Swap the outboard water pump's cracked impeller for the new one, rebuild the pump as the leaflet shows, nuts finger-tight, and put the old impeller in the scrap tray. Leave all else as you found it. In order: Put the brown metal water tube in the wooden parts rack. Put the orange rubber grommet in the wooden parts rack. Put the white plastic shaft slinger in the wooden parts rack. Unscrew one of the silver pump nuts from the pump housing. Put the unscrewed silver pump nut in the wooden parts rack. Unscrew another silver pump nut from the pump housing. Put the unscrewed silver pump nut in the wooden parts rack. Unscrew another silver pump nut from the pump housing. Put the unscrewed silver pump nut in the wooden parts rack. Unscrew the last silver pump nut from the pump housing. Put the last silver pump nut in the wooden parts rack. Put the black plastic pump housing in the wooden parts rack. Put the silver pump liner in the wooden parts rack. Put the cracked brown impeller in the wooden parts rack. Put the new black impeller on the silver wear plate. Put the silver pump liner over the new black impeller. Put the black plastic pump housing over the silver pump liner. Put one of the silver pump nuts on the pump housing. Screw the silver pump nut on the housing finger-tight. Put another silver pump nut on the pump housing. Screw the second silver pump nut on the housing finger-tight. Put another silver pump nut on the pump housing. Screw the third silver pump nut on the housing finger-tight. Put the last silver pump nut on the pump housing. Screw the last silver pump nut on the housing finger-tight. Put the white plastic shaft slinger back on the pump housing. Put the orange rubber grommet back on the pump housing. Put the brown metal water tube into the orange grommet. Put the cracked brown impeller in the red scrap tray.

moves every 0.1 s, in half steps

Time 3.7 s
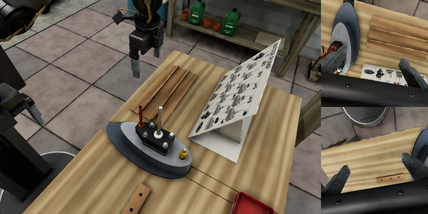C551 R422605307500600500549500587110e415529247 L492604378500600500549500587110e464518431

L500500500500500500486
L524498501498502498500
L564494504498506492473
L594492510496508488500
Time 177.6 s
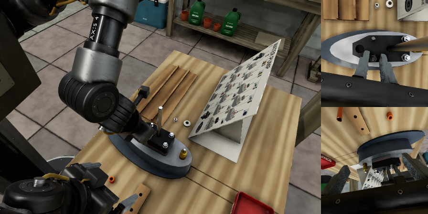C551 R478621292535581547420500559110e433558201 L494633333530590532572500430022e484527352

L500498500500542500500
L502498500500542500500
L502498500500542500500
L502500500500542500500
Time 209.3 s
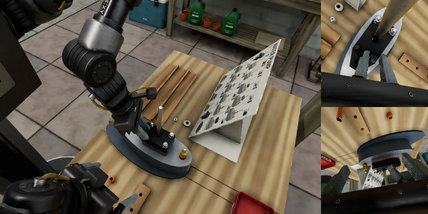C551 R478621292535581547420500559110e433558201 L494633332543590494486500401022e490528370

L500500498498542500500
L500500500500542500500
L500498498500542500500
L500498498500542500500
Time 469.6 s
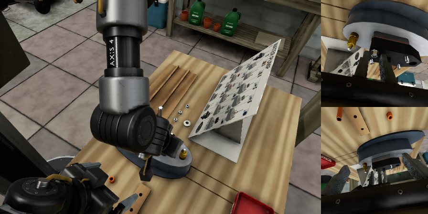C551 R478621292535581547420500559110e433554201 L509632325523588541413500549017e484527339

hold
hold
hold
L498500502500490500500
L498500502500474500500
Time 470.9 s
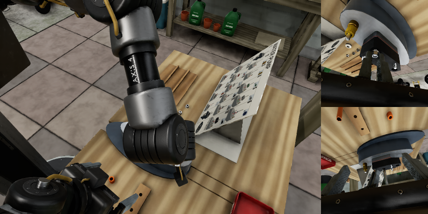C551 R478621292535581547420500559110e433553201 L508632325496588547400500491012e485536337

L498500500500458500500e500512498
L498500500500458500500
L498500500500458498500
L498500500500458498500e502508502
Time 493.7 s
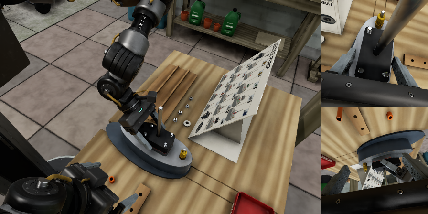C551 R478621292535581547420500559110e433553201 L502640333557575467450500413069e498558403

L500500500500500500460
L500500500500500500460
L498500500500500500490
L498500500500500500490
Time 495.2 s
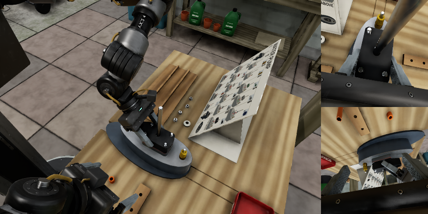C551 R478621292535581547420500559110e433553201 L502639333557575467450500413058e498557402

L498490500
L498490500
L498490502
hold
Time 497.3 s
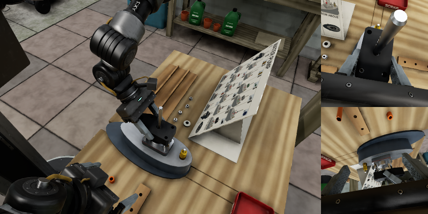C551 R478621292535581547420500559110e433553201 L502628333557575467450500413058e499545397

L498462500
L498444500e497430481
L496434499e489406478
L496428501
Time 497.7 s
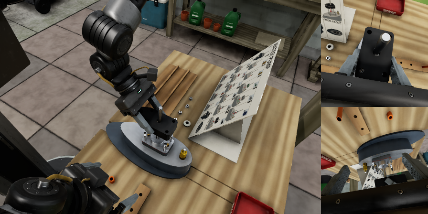C551 R478621292535581547420500559110e433554201 L502618333557575467450500413058e499533394

L498428502
L498436502e483432505
L498450502
L498470502
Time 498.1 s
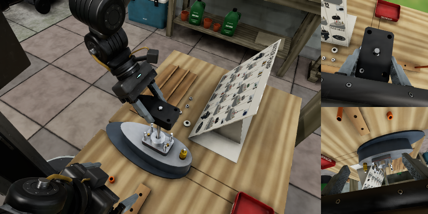C551 R478621292535581547420500559110e433553201 L502606333557575467450500413058e495520395

hold
hold
hold
L500480502
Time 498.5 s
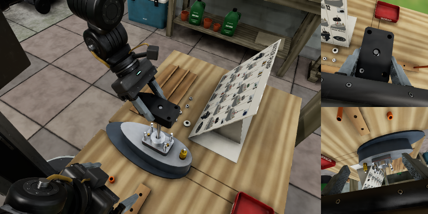C551 R478621292535581547420500559110e433554201 L502605333557575467450500413058e495518395

L501462504
L500450502
L498454502
L500468500
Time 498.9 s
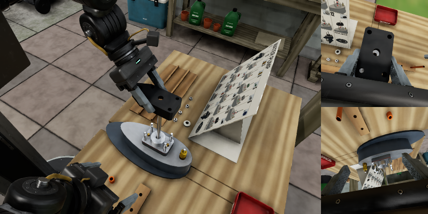C551 R478621292535581547420500559110e433554201 L502596334557575467450500413058e492512398

L502486500
L508498515
L513498532
L516500551
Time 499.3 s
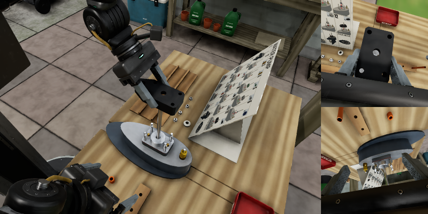C551 R478621291535581548420500559110e433554201 L504595337557575467450500413058e491512404

L517504563
L513512571e480538604
L509520570
L502536567
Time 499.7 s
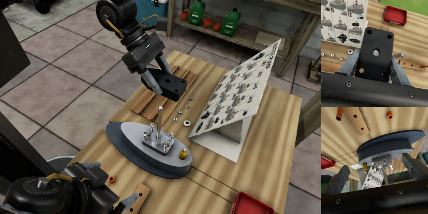C551 R478621292535581547420500559110e433553201 L507598351557575467450500413058e488520424

L496550564e471558585
L491558559e468548574
L488562555
L484566550
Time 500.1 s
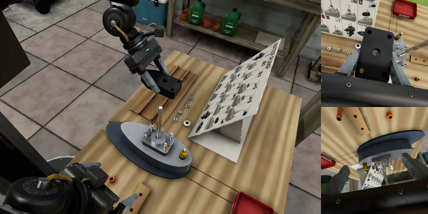C551 R478621292535581547420500559110e433553201 L505611363557575467450500413058e482531440

L482568550
L484564550
L484560550
L484558550
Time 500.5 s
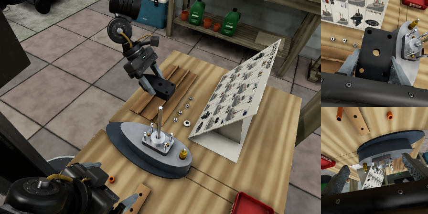C551 R478621292535581547420500559110e433553201 L502624373557576468451500413058e471547455

L484558550
L485562546
L488568539
L490576529e478528511
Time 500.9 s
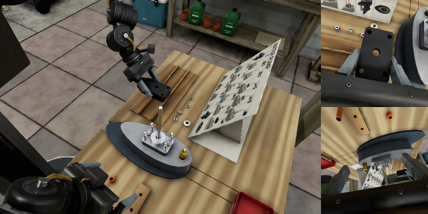C551 R478621292535581547420500559110e433553201 L500638382557576468451500413058e458556465

L493578519
L497576510
L497568504
L498556500
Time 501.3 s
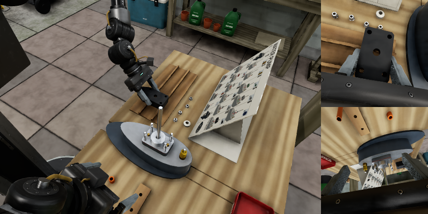C551 R478621292535581547420500559110e433553201 L499653385557576468451500413058e459563464

L498544498
L499526496
hold
hold
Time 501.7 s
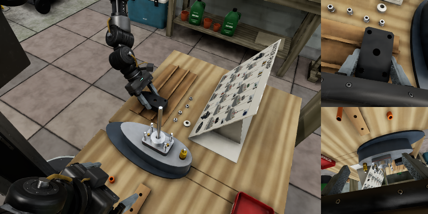C551 R478621292535581547420500559110e433553201 L499658385557575467450500413058e461567461

hold
hold
L500498500
hold
L500496498
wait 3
L500502500
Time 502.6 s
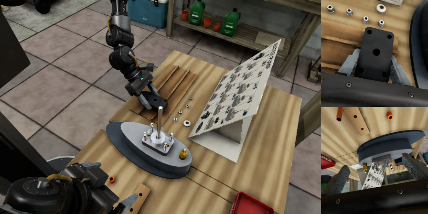C551 R478621292535581547420500559110e433554201 L499657384557575467450500413058e461566461

L500504502
L500506500
L500506498e498510500
L500504498
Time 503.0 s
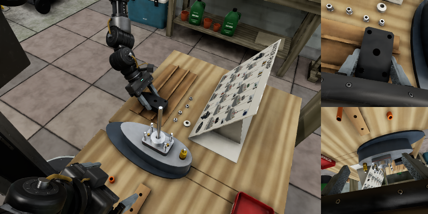C551 R478621292535581547420500559110e433554201 L500659384557575467450500413058e461568461

L500502500
L498500500
L498502500
hold
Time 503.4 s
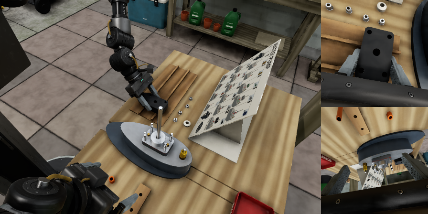C551 R478621292535581547420500559110e433554201 L499660384557575467450500413058e461568461

L500500500
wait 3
L500502500
hold
hold
L500502500500500500514
L500502500500500500510
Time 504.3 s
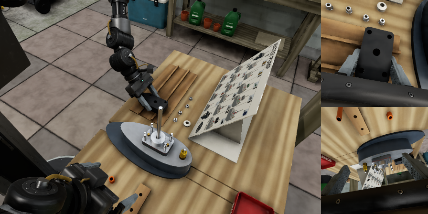C551 R478621292535581547420500559110e433554201 L499660384557575467450500413062e461568461

hold
hold
hold
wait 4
R500502500e500498502 L500494500e500492500
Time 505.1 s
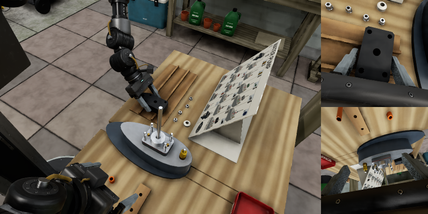C551 R478621292535581547420500559110e433554201 L500660384557575467450500413068e461569461

Re500496502 L498484500e500484500
Re500496502 L498476500e500476500
Re498496502 L500472500e500472500
Re498494502 L500466500e500466500
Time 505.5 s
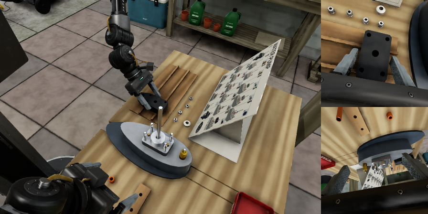C551 R478621292535581547420500559110e433553202 L499656384557575467450500413068e461564461

Re498492502 L500462500e500462500
Re496494501 L500458500e498460502
Re496492501 L500456500e498458500
Re495490503 L498458500e500456500
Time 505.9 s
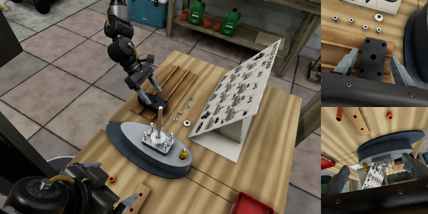C551 R478621292535581547420500559110e432551202 L500647384557575467451500413068e461556461

Re495488503 L500460498e502458498
Re495490503 L500464498e502462498
R498498500e495492503 L500468500e500468498
Re496494501 L500476500e500474500
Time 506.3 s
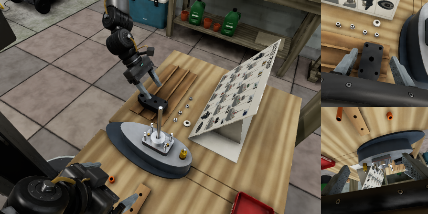C551 R478621292535581547420500559110e431549203 L499640384557575467450500413068e461549461

Re498494502 L500482500e500482500
hold
L500496500
hold
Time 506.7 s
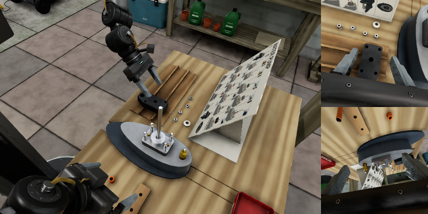C551 R478621292535581547420500559110e431548203 L499638384557575467450500413068e461546461

hold
hold
L497492493491488507500
L496486489482476511500
L494484487478470513500
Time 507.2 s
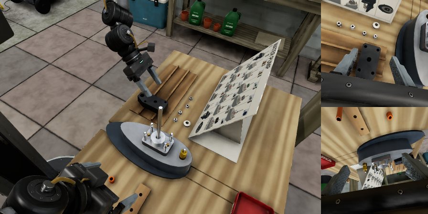C551 R478621292535581547420500559110e431548203 L499636383557576467458493410068e461546461

L492486487478470513500
L492486487478470513500
L492484485478470513503
L494484485478468515500
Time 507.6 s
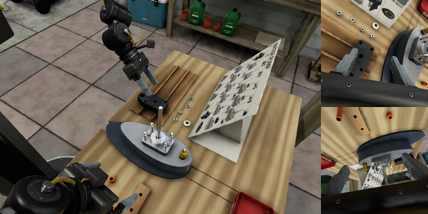C551 R478621292535581547420500559110e431548203 L498633381557576468479475405071e461546461

L496484483477470515495
L496484483478470513500
L496486483478470513500
L495486483478470513500
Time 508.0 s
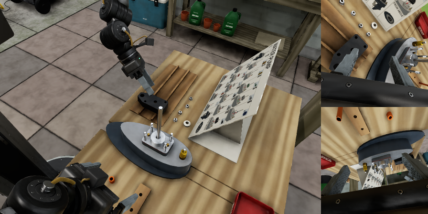C551 R478621292535581547420500559110e431548203 L497630377556576468503459409066e463545460

L495486483478470513500
L494486485478468513500
L494486485478468513503
L493486483478470513500
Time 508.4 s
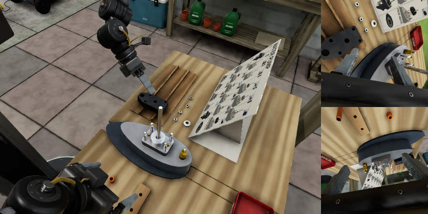C551 R478621292535581547420500559110e431548203 L496627374556576468526447419066e465545458

L493488481478470513500e518494487
L493488481478470513495
L495488481478470515500
L496492483478470515500
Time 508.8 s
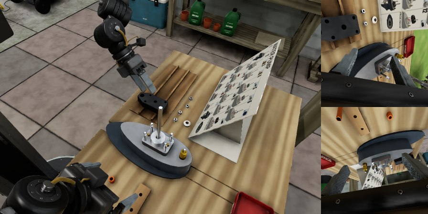C551 R478621292535581547420500559110e431548203 L494625370556577468547439436064e468544455

L497492481478468513500
L495494479478468513500
L493496477478468513500
L495498477478470513500
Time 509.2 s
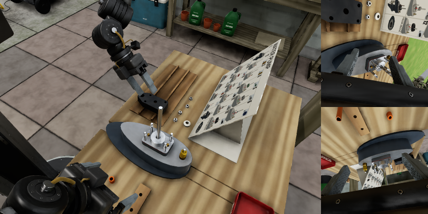C551 R478621292535581547420500559110e431548203 L493624366556577468565436459064e472545451

L497498479478470513503
L497498479478470513500
L495498479478468513500e536486463
L495498477478468513495
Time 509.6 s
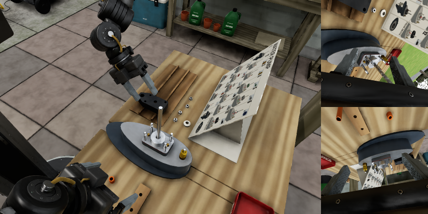C551 R478621292535581547420500559110e431548203 L493623362556577468577438485067e477544446

L495498477478470513500
L497500477480470513500e533490458
L497500479479468515500
L499498480478468513500e534486451
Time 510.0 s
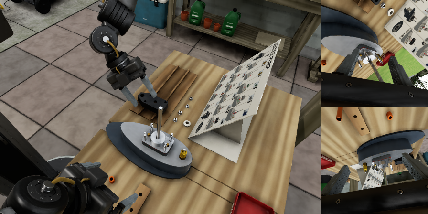C551 R478621292535581547420500559110e431548203 L492623357555577469583445511062e485541436

L499498480478468513500e527492458
L495500479478468513500
L495498479478468513503e533486440
L495502479480468513500e534486438
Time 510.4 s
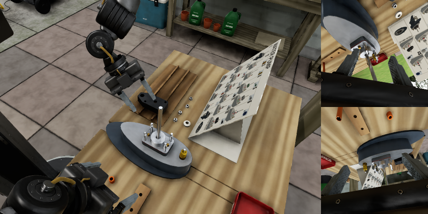C551 R478621292535581547420500559110e431548203 L491623353555577469582457537062e490539427

L497502477478468513500e528488437
L497502479478468513496e526492439
L497504481477468515494
L499500480478468515500e526478425
